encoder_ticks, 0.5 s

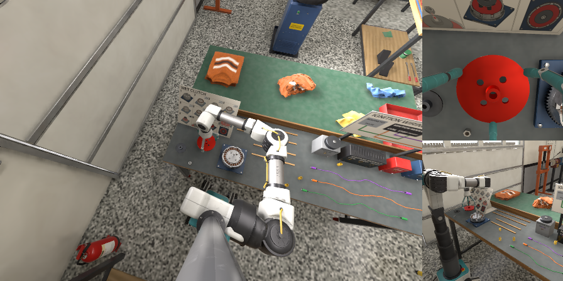R joints 79 -5 -97 79 -100 82 18, 389 220 79, 0 1 -100, -39 -92 -1, 121, tips 0 -65 199, 57 34 199, -59 35 199. Torso joints 475. Base. Camera 31 23 1115, 34 15 -93, 41 -91 0
2946,1989,944,2949,908,2977,2258,121,0,-65,199,57,34,199,-59,35,199,475,0,0,2048

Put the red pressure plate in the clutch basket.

3010,2182,978,3188,950,3025,2336,106,0,-38,198,22,13,197,-23,12,197,475,0,0,2048
